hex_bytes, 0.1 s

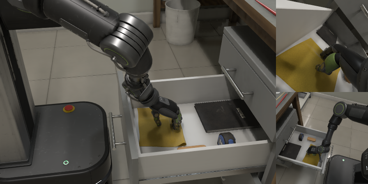R 93 736 830, -1 100 0, 99 1 12, 36, tips 16 26 113, 25 79 114, 6 77 114, -11 76 111, -28 77 98. Camera 752, 0 59 81, 100 1 0

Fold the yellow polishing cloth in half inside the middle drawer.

8008008008008008009AD7FF8377FA8008008008007D27FF8007D28007FD7D880B
